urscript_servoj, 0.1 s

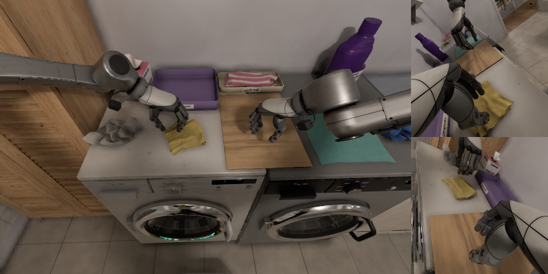R joints 100 74 -124 132 36 -23 66, 544 -179 91, 0 0 -100, 69 72 0, 39, tips 14 23 134, 25 79 135, 6 78 136, -11 79 131. L joints 86 61 -104 95 -39 35 111, 581 113 80, 0 -5 -100, -7 100 -5, 36, tips 14 -25 134, 25 -76 135, 6 -77 135, -11 -78 131. Torso joints 702. Base. Head 0 49. Camera 134 0 547, 66 0 -75, 0 -100 0
servoj([1.7368, 1.2900, -2.1646, 2.3013, 0.6209, -0.4054, 1.1463]) # right
rq_move(158) # right
set_thumb([0.014, 0.023, 0.134]) # right
set_index([0.025, 0.079, 0.135]) # right
set_middle([0.006, 0.078, 0.136]) # right
set_ring([-0.011, 0.079, 0.131]) # right
servoj([1.5020, 1.0631, -1.8225, 1.6644, -0.6765, 0.6055, 1.9332]) # left
rq_move(167) # left
set_thumb([0.014, -0.025, 0.134]) # left
set_index([0.025, -0.076, 0.135]) # left
set_middle([0.006, -0.077, 0.135]) # left
set_ring([-0.011, -0.078, 0.131]) # left
set_torso([0.702])
set_base([0.000, 0.000, 0.0000])
set_head([0.0002, 0.8514])

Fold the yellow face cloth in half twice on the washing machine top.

servoj([1.7395, 1.2945, -2.1692, 2.3003, 0.6244, -0.4004, 1.1399]) # right
rq_move(159) # right
servoj([1.5571, 1.0858, -1.9064, 1.7395, -0.7249, 0.4470, 2.1192]) # left
rq_move(168) # left
set_base([0.000, 0.000, -0.0002])
